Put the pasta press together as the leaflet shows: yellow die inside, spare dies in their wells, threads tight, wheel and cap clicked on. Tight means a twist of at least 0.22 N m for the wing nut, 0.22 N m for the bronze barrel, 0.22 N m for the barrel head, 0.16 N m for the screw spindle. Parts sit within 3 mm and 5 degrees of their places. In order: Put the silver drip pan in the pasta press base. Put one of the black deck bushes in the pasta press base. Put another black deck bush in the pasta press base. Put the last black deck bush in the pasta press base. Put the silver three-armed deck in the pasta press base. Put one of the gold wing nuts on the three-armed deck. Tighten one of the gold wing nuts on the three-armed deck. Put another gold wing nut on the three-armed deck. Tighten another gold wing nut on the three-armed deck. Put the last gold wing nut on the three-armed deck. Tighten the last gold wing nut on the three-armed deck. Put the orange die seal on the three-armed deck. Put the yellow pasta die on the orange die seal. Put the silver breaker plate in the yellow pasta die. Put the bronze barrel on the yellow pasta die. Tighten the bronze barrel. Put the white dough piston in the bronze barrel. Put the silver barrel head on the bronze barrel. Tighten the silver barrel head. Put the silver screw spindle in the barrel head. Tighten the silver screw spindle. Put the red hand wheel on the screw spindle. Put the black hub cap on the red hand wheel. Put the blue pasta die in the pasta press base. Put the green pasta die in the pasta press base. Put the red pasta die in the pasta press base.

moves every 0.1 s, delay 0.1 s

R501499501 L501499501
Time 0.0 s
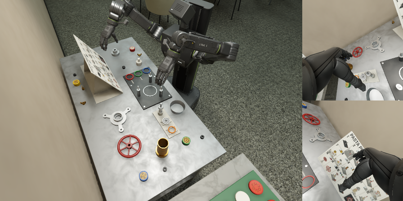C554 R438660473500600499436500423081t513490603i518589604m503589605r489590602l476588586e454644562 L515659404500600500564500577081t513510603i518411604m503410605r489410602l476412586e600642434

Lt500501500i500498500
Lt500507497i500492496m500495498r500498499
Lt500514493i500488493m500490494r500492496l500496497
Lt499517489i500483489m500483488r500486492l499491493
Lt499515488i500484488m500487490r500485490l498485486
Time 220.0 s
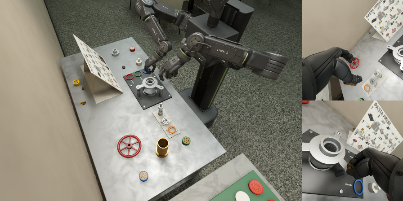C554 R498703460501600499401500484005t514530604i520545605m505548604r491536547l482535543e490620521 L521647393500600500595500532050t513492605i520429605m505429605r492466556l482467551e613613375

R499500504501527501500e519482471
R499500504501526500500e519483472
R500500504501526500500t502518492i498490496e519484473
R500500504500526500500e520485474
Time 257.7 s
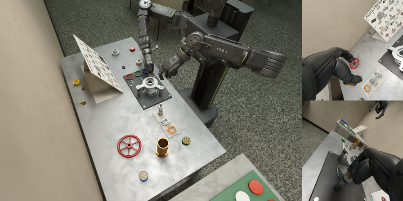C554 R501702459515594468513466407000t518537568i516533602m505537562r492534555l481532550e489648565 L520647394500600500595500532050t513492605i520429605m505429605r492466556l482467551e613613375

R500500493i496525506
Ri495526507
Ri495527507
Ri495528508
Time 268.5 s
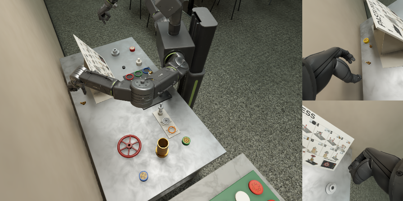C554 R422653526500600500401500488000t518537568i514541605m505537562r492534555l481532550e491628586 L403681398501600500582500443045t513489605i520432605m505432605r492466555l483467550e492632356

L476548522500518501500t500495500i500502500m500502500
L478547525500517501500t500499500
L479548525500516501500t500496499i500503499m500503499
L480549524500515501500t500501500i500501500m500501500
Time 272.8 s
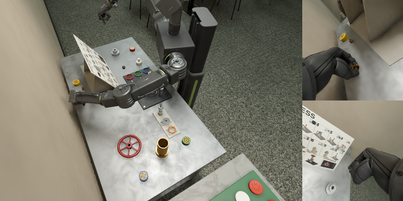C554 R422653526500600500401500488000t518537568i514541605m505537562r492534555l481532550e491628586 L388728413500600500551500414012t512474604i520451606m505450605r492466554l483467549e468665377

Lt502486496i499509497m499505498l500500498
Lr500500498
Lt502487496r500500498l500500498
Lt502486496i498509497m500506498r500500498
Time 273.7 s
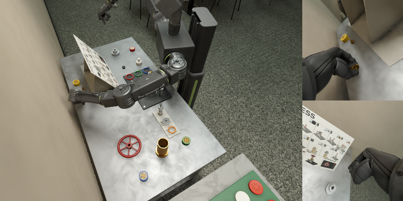C554 R422653526500600500401500488000t518537568i514541605m505537562r492534555l481532550e491628586 L389724413500600500552500415010t512473604i521451606m505450605r492466548l482466544e469661374

L522454487500487500500e523462469
L528453482501483500500i498510496m500506497r500499499l500499499e531460465
L532455478501481500500e536461465
L534457477501479500500
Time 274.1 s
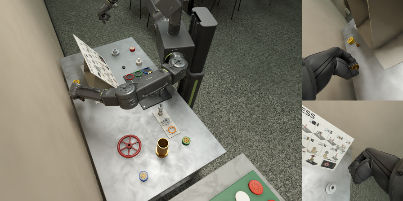C554 R422653526500600500401500488000t518537568i514541605m505537562r492534555l481532550e491628586 L394711409499600500561500421010t512473604i521452606m505450605r492465548l482465543e475651366

L535458477501478500500
L536461480501478499500
L535465485501478499500
L534470490500478499500t503485495r499499500
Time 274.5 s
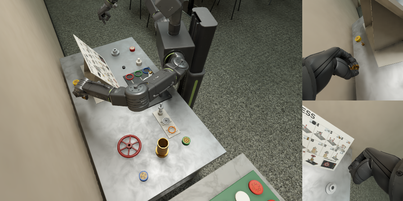C554 R422653526500600500401500488000t518537568i514541605m505537562r492534555l481532550e491628586 L404698402499600500578501437010t512474604i521452606m505450605r492465547l482465542e488640356

L534474495500478499500
L533477499500478499500e528489488
L533480502500478499500e524497488
L532482505500477500500e520500490
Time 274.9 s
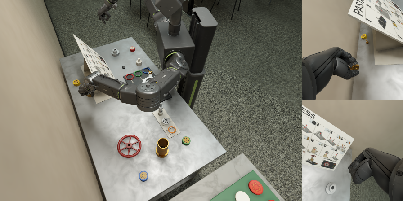C554 R422653526500600500401500488000t518537568i514541605m505537562r492534555l481532550e491628586 L415689400499600501591501458010t512474604i521452606m505450605r491464547l482465542e499633351

L532484508499477500500
L532485510500477500500
L533486510500477500500
L533486510500477500500
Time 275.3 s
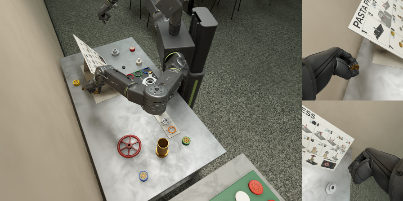C554 R422653526500600500401500488000t518537568i514541605m505537562r492534555l481532550e491628586 L425684402499600500598501481010t512474604i521452606m505450605r491464547l482465542e505632348

L533486509500477500500t504485495
L531486509499479500500e505484505
L528488508499481499500e503481507
L523490507499484499500e501482507
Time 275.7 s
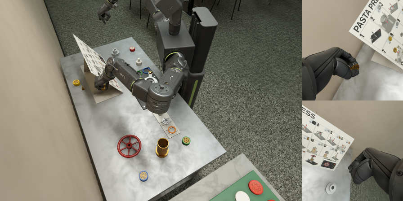C554 R422653526500600500401500488000t518537568i514541605m505537562r492534555l481532550e491628586 L436680405498600500600502508010t514474604i521452606m505450605r491464547l482465542e509628348

L518492506500487499500e499486506
L513495504500491500500
L508497502
hold
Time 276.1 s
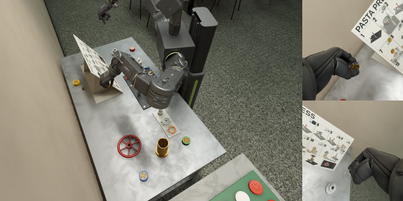C554 R422653526500600500401500488000t518537568i514541605m505537562r492534555l481532550e491628586 L441677407499600500598501521010t514474604i521452606m505451604r491464547l482465542e509625350

hold
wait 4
L501500501
hold
hold
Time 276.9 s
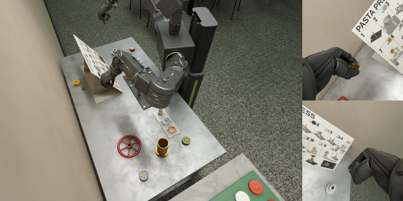C554 R422653526500600500401500488000t518537568i514541605m505537562r492534555l481532550e491628586 L442677407499600500597501523010t514474604i521452606m505451604r491464547l482465542e509624350

hold
hold
Lt501485495i496510496m500505498 B497500503
B488499511
R502499500 B474497523
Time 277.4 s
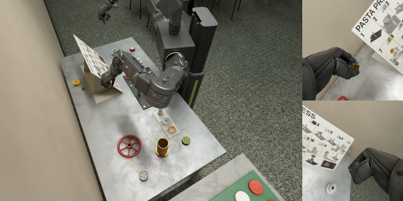C554 R422653525500600500401500487000t518537568i514541605m505537562r492534555l481532550e491628586 L443678407499600500597501523010t514474604i520452606m506450605r491464547l482465542e509624350

L505498500500500500500 B461496536
L506497501 B450494546
B442493554
B436492559
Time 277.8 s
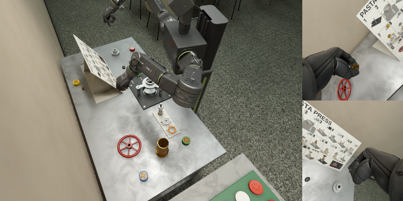C554 R434652516500600500403500477000t518537568i514541605m505537562r492534555l481532550e495628584 L467677401499600500594501534010t513474604i519451606m506450605r491464547l482465542e535624351

B434492561
B436492559
B441492555
B448494548
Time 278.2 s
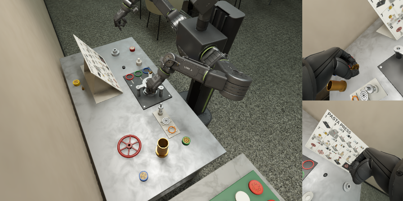C554 R453652504500600500408500461000t518537568i514541605m505537562r492534555l481532550e502628582 L506677396499600500587501549010t513474604i519451606m506450605r491464547l482465542e580624359

B459495538
B472497526
B485498513
hold
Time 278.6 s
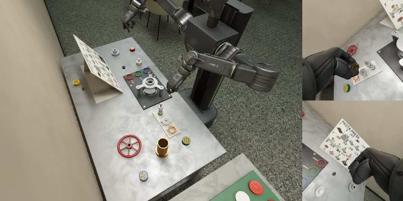C554 R465652500500600500412500452000t518537568i514541605m505537562r492534555l481532550e506628581 L529677397499600500582501557010t513474604i519451606m506450605r491464547l482465542e609624368

hold
hold
Lt500485495i499510496
hold
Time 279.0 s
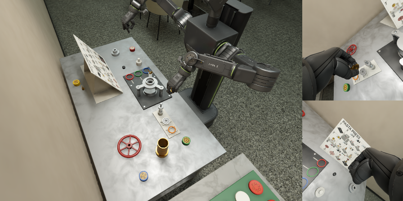C554 R464653499500600500412500452000t518537568i514541605m505537562r492534555l481532550e506628581 L528678397500600500582500558010t513474604i519451606m506450605r491464547l482465542e611624369

hold
hold
hold
hold
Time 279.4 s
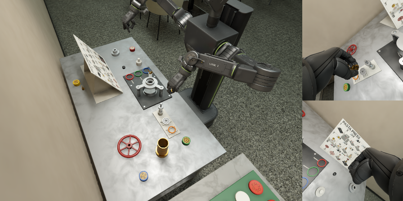C554 R465653500500600500412500452000t518537568i514541605m505537562r492534555l481532550e507628581 L528677397499600500582501558010t511473604i521452605m506450605r491464547l482465542e611624369

Lt503485496
hold
hold
Lt504485495
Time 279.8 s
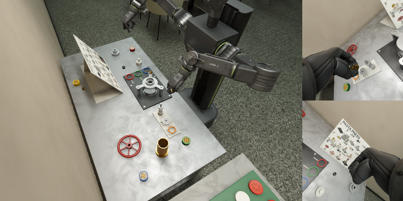C554 R465653500500600500412500452000t518537568i514541605m505537562r492534555l481532550e507628581 L528677397499600500582501558010t511474605i521452605m506450605r491464547l482465542e611624369

L500500501500499500500
L499501505500496500500
L497503510500492500500
L495506516500488500500e473479511
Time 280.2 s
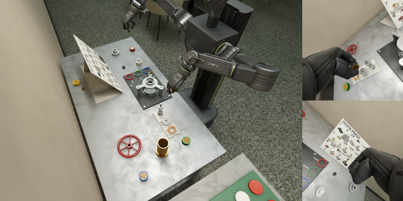C554 R465653499500600500412500452000t518537568i514541605m505537562r492534555l481532550e507628581 L528678398500600500581500559010t513473605i521452606m506450605r491464547l482465542e610624369

L493508521500484500500e464470518
L492510524500481500500e457464526
L491511526500479500500e452463532
L490511526500478500500e450465537
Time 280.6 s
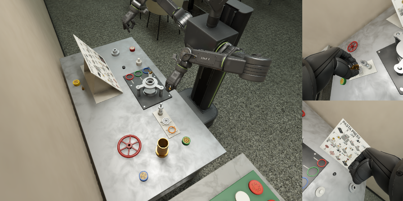C554 R465653500500600500412500452000t518537568i514541605m505537562r492534555l481532550e507628581 L526681404500600500569500572010t513473605i521452606m506450605r491464547l482465542e601616374

L490511526500478500500e451468541
L490511525500478501500e453472544
L491511524500478501500e457476546
L492511523500478500500e460480547
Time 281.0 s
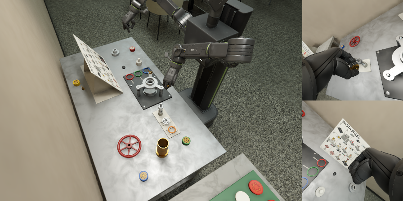C554 R465653500500600500412500452000t518537568i514541605m505537562r492534555l481532550e507628581 L522684412500600500550500587010t513473605i521452606m506450605r491464547l482465542e585605386

L492510521500478500500e464486545
L493509520500478500500e466493539
L493509519500478500500e469498534
L493508517500478500500e471499533
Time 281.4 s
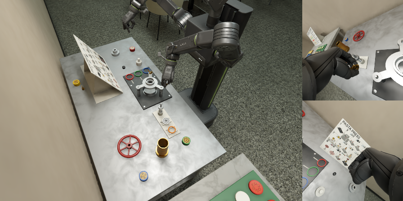C554 R465653500500600500412500452000t518537568i514541605m505537562r492534555l481532550e507628581 L520688419500600500527500596010t513473605i521452606m506450605r491464547l482465542e574600400

L494509516500478500500e474500534
L494509515500478500500e476502533
L494510514500479501500e477504531
L494513512500481501500e478508524
